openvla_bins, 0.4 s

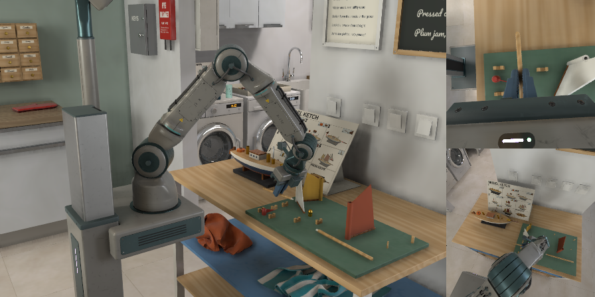R 190 151 1579, -29 70 65, 83 -16 54, 7. Camera 671, 0 -96 -28

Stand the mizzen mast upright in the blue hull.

96 89 175 87 125 96 0
